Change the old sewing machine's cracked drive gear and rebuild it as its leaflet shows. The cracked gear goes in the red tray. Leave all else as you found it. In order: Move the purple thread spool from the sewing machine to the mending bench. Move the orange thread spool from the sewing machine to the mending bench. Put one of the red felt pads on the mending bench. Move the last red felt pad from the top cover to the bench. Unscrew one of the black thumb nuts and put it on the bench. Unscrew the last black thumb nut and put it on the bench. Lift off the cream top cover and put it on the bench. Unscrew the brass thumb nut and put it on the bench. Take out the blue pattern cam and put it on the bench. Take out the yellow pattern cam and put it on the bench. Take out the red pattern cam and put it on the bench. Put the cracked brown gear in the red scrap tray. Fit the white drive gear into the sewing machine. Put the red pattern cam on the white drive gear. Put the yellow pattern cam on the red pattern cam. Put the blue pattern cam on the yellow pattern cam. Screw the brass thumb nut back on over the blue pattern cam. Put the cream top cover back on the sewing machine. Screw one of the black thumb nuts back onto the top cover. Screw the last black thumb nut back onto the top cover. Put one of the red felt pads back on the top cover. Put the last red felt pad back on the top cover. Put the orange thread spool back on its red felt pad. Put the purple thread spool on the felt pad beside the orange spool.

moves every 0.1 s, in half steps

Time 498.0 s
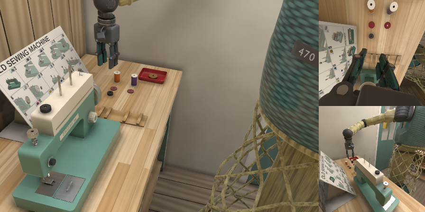C535 R461629500501600500592499462037e564537552

R504574545502476501500
R502570538499478502500
R503564529499482502500
R503558520502488501500
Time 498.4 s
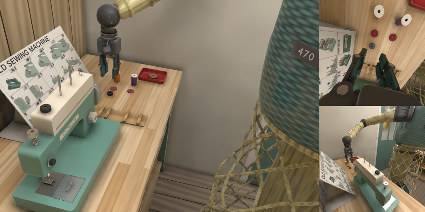C535 R462645508500600500597500476037e562536552

R501552513502494501500
R500550504
R502550501
R501548498e476510495
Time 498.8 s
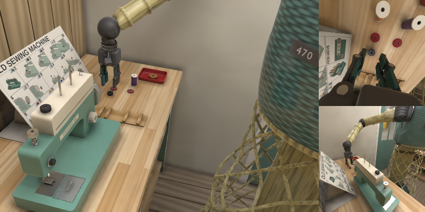C535 R462657510500600500598500478037e557536551

R499544497
R499538497
R503528499
R503514497
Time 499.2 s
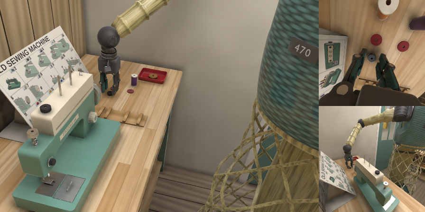C535 R461665510501600500598500478037e552538550

hold
R502496494
hold
hold
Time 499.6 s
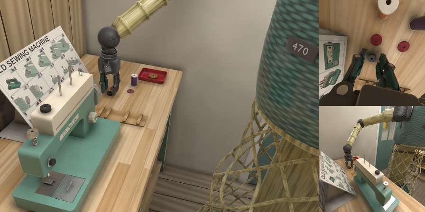C535 R461665510500600500598500478037e552537550

hold
R504498495
R505500493
hold
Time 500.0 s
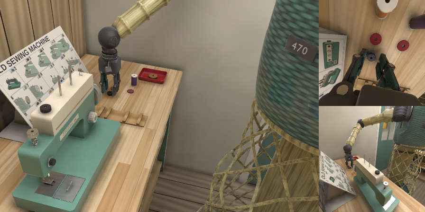C535 R462665509500600500598500478037e552537550

R501500496
hold
hold
Re501516498
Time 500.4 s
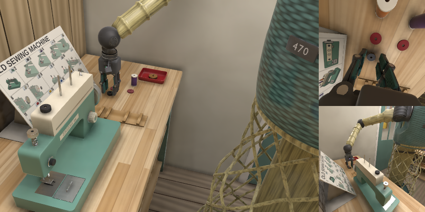C535 R462664509500600501598500478037e552537550

Re515534495
Re524546492
Re527550491
Re530556490
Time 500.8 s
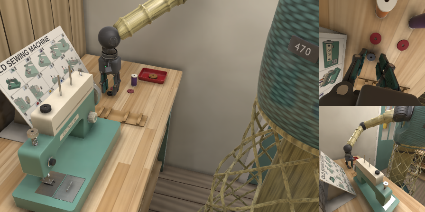C535 R462664509500600500598500478037e558546549

Re530556488
R500502500e529558486
Re528558483
Re529558481
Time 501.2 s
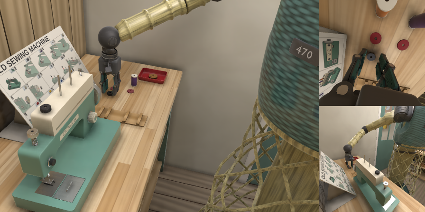C535 R462664509500600500598500478037e566558546

Re529560477
Re527562474
Re522552477
hold
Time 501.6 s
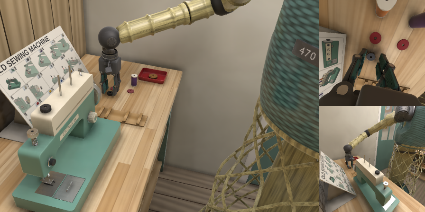C535 R462665509500600500598500478037e572571541

hold
hold
hold
hold
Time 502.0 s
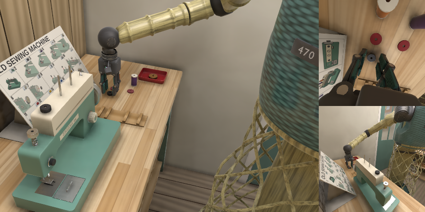C535 R462665509500600500598500478037e572572541

R501502496
R501510498
R500512500e500510496
R500510500
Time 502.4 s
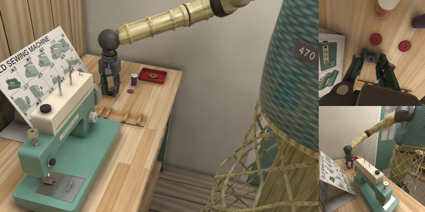C535 R462667509500600500598500478037e572573541

R500510500
R499510502
hold
hold
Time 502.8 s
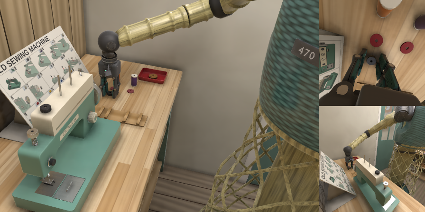C535 R461669510500600500598500478037e571573540

R501498498499500502475
hold
hold
hold
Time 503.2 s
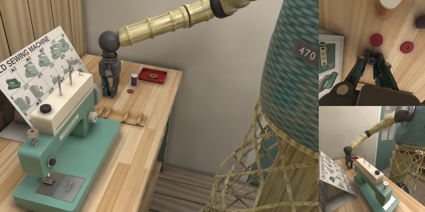C535 R461669509499600500598501478022e572573540

hold
hold
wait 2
R499498502
hold
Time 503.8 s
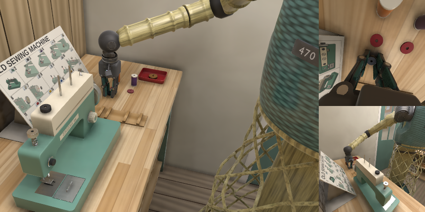C535 R461669510499600500598501478022e572573540

hold
hold
R501490498
R501478498
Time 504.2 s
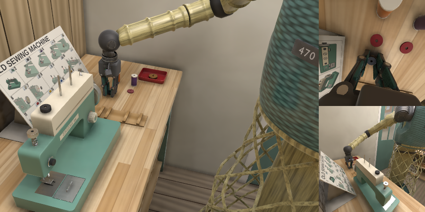C535 R461667510499600500598501478022e572573540

R501464498e504490506
R501454498
R500450500
R500446500e504484506
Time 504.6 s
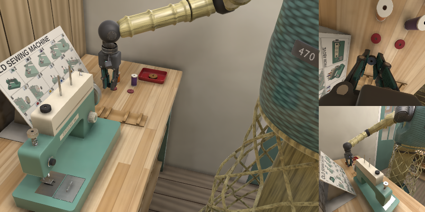C535 R461657510499600500598501478022e573570542

R501444498
R501444496501498498500e504486506
R500448489501490498500
R498454484500482500500
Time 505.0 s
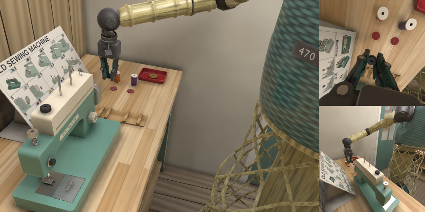C535 R461645508499600500599501483022e575566544

R497460481500474500500
R497462480500468500500
R499464476501464498500e488478508
R500464472498464499500
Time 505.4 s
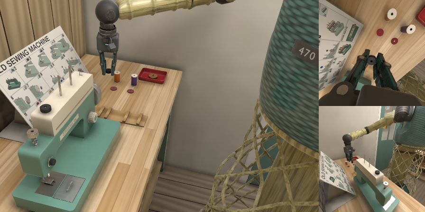C535 R461637504500600500600500508022e572561546

R498464471498466499500
R500464474500466500500
R500464474500466500500
R500464472501466498500
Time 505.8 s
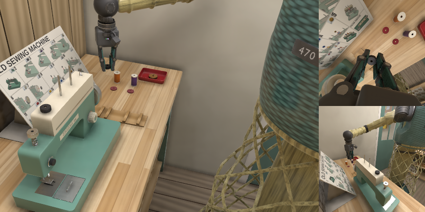C535 R461629498500600500594500534022e570556547

R500464472501464498500e485484505
R498462473500464500500
R498462471500466500500
R500462472500466500500
